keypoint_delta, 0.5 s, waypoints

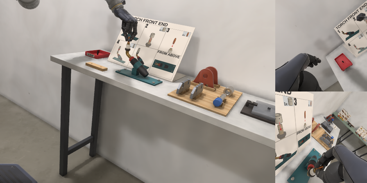R -20 159 1085, 8 100 -3, 90 -9 -42, 0, tips 15 39 124, 24 53 125, 6 55 125, -10 43 56, -22 42 51. L -353 -29 1238, 0 100 0, -58 0 -81, 96, tips 15 12 123, 21 -106 124, 4 -106 125, -13 -107 122, -28 -104 102. Base. Camera 1211, 5 36 93, 99 -15 0

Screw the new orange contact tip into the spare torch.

R502500502503499496491500493t500507497i499497499m500496498r500500500l500499501 L500500500 B500500500
